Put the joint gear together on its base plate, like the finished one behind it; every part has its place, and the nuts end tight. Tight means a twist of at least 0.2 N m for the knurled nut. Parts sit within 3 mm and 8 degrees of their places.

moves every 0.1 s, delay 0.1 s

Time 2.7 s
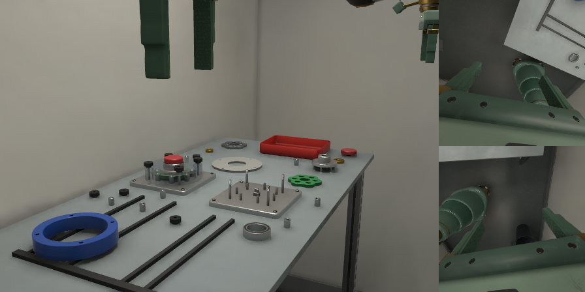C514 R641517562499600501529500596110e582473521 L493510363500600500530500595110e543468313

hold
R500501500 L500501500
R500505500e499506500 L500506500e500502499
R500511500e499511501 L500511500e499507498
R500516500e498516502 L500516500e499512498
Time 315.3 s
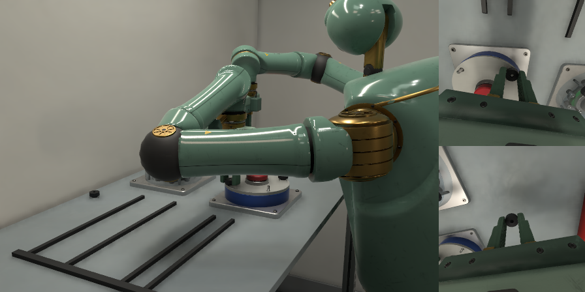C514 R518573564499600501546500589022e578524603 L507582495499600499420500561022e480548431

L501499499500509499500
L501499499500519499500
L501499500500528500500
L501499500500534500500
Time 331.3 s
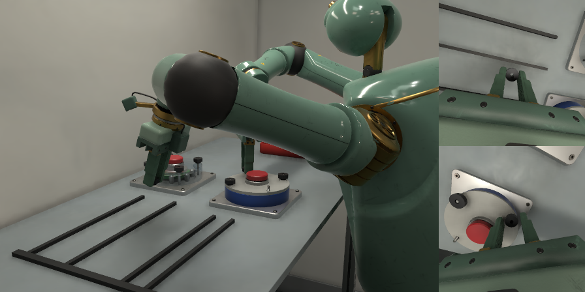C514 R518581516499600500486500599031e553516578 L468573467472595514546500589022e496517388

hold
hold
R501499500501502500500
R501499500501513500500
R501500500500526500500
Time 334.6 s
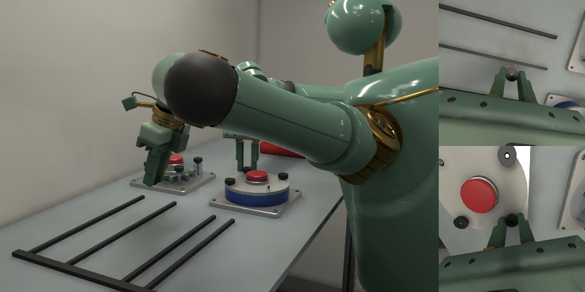C514 R517581516499600500408499539023e548544579 L468573467472595514546500589022e496516388

R500500499500501500500
hold
hold
R500500499500499500515
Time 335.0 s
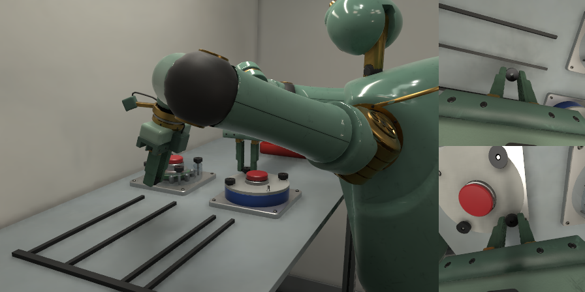C514 R517581516499600500409500542023e548544578 L468573467472595514546500589022e496517388

R500500499500499500509
hold
R501500500
R501499500500497500500
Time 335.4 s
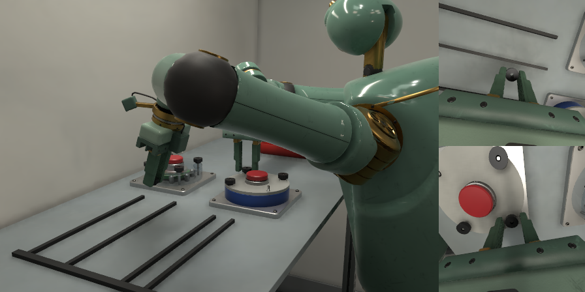C514 R517581515499600500409500541032e548544578 L468573467472595514546500589022e496517388

R501499500500487500500
R500499500500474500500
R500500500500460500500
R500500501500451500500
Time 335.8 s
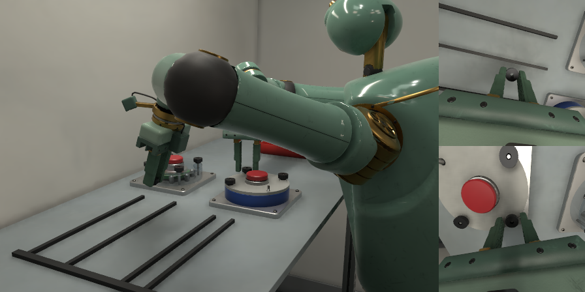C514 R517581515500600500401500515032e548541579 L468573467472595514546500589022e496517388

R501499500500447500500
R501498500500446500500
R501499500500446500500
R501500500500446500500
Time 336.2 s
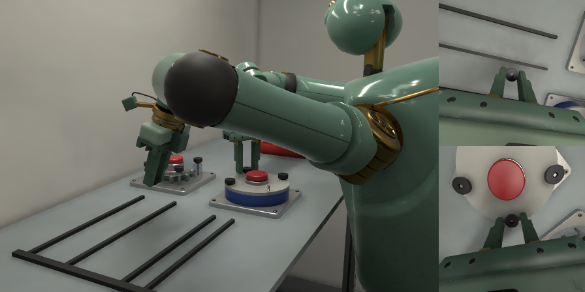C514 R517581515500600500420500441032e549535580 L468573467472595514546500589022e496517388

R501499500499447500500
R501499500499447500500
R501499500500447500500e502492500
R500499500500446500500
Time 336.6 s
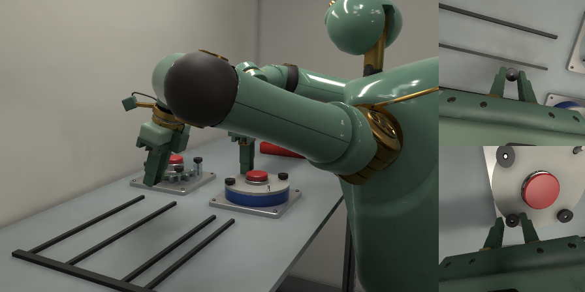C514 R518581515501600499486500401032e550530580 L468573467472595514546500589022e496516388

R500499500500446500500
R501500500500447500500
R501499500500446500500
R501499500500446500500
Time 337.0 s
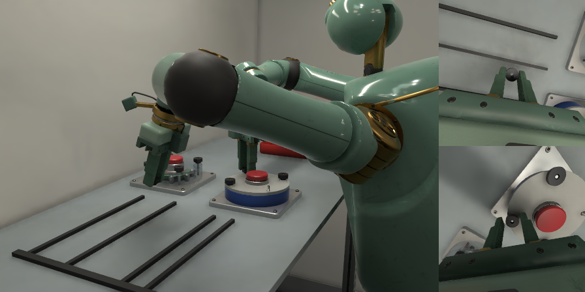C514 R518581515501600500562500421032e551525579 L468573467472595514546500589022e496516388

R500499500500446500500
R500499500499446500500
R500499500499446500500
R501499500500447500500
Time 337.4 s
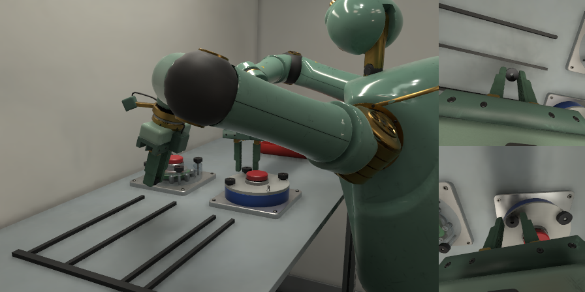C514 R518581515500600500599500490032e552522579 L468573467472595514546500589022e496516388

R501500499500447500500
R500500499500446500500
R500499500500446500500e501497500
R501499500500446500500
